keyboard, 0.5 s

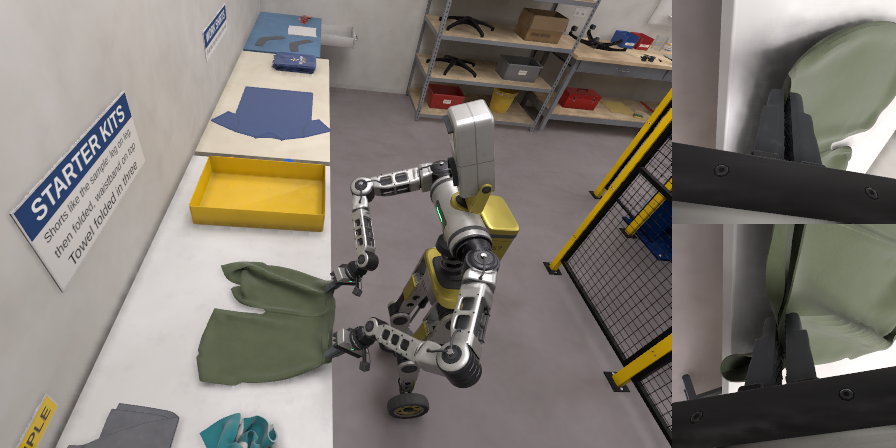R 97 1141 849, -56 83 -1, -75 -52 -41, 5. L 102 1142 587, -60 80 -1, -80 -60 -1, 3. Base. Camera 2010, 7 68 73, 99 -11 0

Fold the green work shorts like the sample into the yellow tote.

R> d9 f7 s1 z2 L> d9 f7 s2 x2
